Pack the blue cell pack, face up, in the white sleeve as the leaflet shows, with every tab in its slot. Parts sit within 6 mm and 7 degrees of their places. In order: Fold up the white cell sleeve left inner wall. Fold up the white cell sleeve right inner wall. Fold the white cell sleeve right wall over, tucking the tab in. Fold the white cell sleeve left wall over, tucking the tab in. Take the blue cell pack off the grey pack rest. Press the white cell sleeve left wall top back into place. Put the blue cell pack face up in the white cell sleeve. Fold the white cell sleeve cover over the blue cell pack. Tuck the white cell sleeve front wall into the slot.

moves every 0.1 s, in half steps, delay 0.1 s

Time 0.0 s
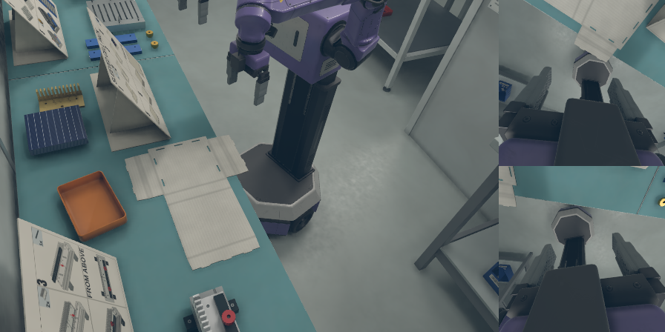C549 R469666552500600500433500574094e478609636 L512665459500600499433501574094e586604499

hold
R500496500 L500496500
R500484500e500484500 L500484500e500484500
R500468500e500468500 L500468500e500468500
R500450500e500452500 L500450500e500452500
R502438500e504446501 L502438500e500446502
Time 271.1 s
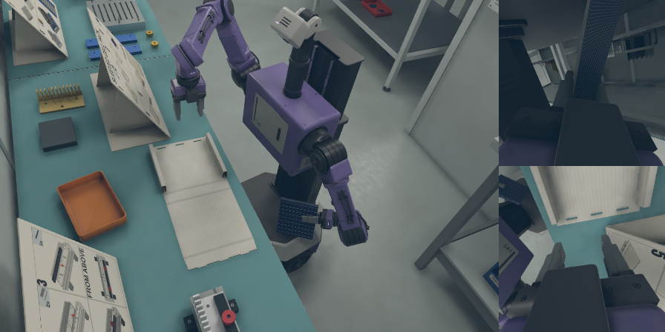C549 R472715488500600500407500463061e489667570 L593865501406528521468454418028e616789437

L494490479462506518500
L496486479464506520500
L496486477464506522500
L500486478464506520500
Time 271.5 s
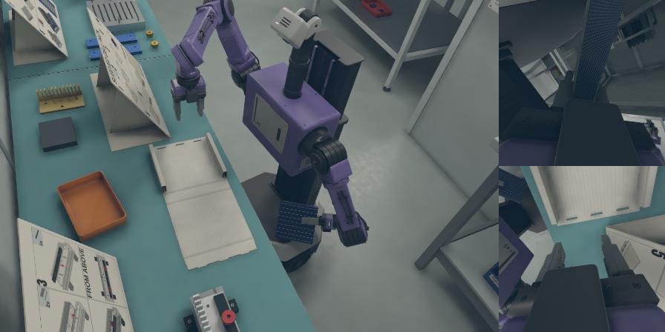C549 R472715488500600500407500463061e489668570 L592864497405525518470434431029e616789437

L500484480464506520500
L499482482464506520500
L497480481464506520500
L499478482466506522500
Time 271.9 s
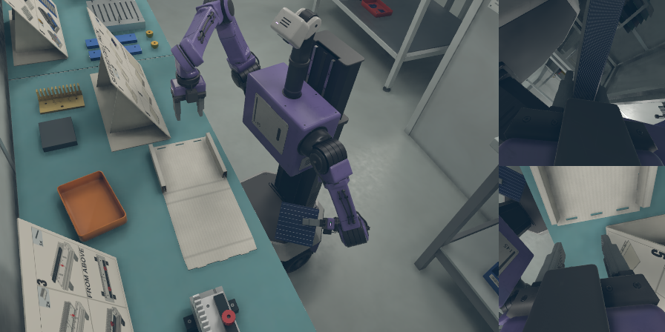C549 R472715488500600500407500463061e489668570 L592863493403519516475418449028e617789436

L499478482467508523500
L503476484467508523500
L502474486470506521500
L502474488470506519500
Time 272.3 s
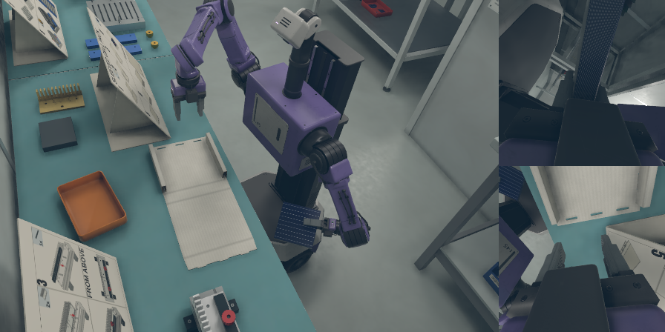C549 R472715488500600500407500463061e489668570 L592860489402512518483407468028e617788435

L502474490474506520500
L502474490474506518500
L504476491479506516500
L501476492481506515500
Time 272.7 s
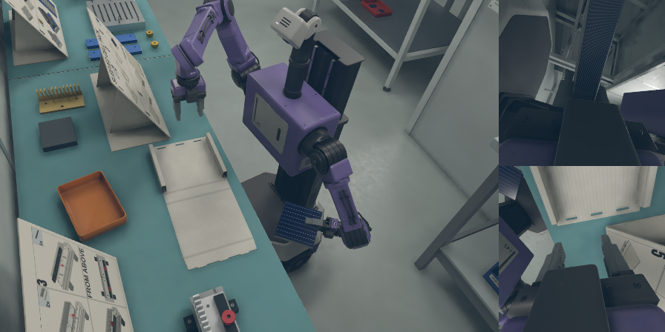C549 R472715488500600500407500463061e489668570 L593856487402506520491401486028e617786433

L501478494483506515500
L501480494485504514500
L503482496488502512500
L502484498490502510500
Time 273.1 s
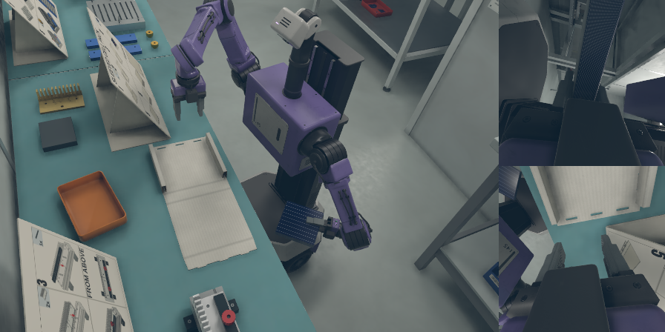C549 R472715488500600500407500463061e489668570 L593853486403502523497400495028e617785431

hold
hold
hold
hold
